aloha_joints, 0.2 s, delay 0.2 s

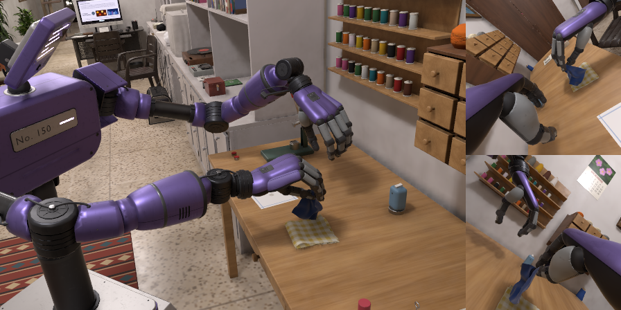R joints 87 -1 -90 63 0 -21 82, 1001 330 149, 51 49 -71, 51 49 71, 0, tips 25 73 218, 37 93 221, 7 88 220, -22 88 213, -48 92 191. L joints 67 42 -22 79 61 -83 -27, 962 568 196, 19 11 -98, -81 59 -9, 85, tips 26 -26 218, 37 -137 219, 7 -137 219, -22 -138 213, -48 -142 191. Torso joints 316. Camera 1422 -812 860, -48 77 -42, 86 50 -9
[1.174, 0.740, -0.377, 1.378, 1.060, -1.448, -0.476, 0.51, 0.026, -0.026, 0.218, 0.037, -0.137, 0.219, 0.007, -0.137, 0.219, -0.022, -0.138, 0.213, -0.048, -0.142, 0.191, 1.522, -0.020, -1.570, 1.099, -0.002, -0.364, 1.435, 0.00, 0.025, 0.073, 0.218, 0.037, 0.093, 0.221, 0.007, 0.088, 0.220, -0.022, 0.088, 0.213, -0.048, 0.092, 0.191, 0.316]

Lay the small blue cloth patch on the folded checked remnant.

[1.173, 0.741, -0.377, 1.380, 1.059, -1.447, -0.476, 0.51, 0.026, -0.026, 0.217, 0.037, -0.137, 0.219, 0.007, -0.137, 0.219, -0.022, -0.138, 0.213, -0.048, -0.142, 0.191, 1.414, 0.031, -1.489, 1.167, -0.132, -0.396, 1.427, 0.00, 0.029, 0.101, 0.207, 0.035, 0.075, 0.214, 0.008, 0.080, 0.216, -0.022, 0.089, 0.213, -0.048, 0.092, 0.191, 0.316]
